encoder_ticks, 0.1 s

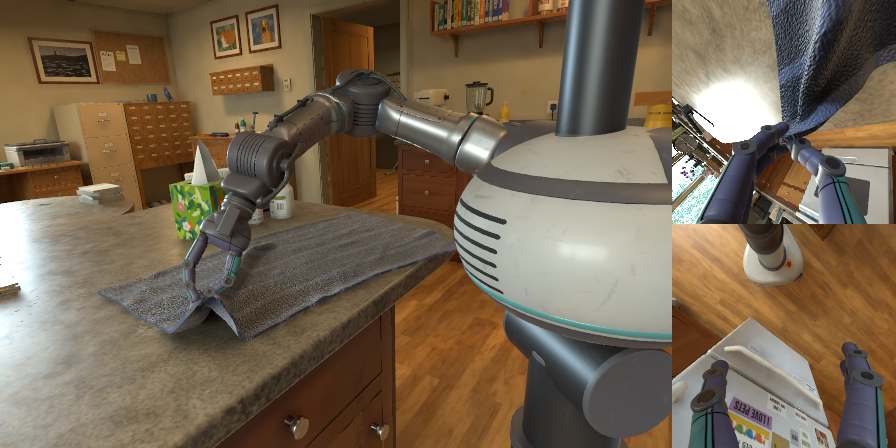R joints 149 -8 56 82 -22 -75 -30, 270 55 1099, 0 0 -100, 0 100 0, 83, tips 0 -50 96, 8 49 97, -8 49 97. L joints 60 140 -55 101 80 -34 -57, -391 98 1003, -47 -42 -78, 87 -8 -48, 0, tips 0 5 97, 8 -1 98, -8 1 96. Torso joints 329. Camera -282 -329 1197, 11 95 -28, 99 -13 -5
3748,1960,2691,2985,1798,1197,1707,83,0,-50,96,8,49,97,-8,49,97,2731,3643,1423,3203,2964,1664,1405,0,0,5,97,8,-1,98,-8,1,96,329

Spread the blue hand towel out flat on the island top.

3748,1960,2691,2985,1798,1196,1707,83,0,-50,96,8,49,97,-8,49,97,2767,3644,1428,3220,3024,1672,1352,0,0,-17,82,8,18,86,-8,14,87,328
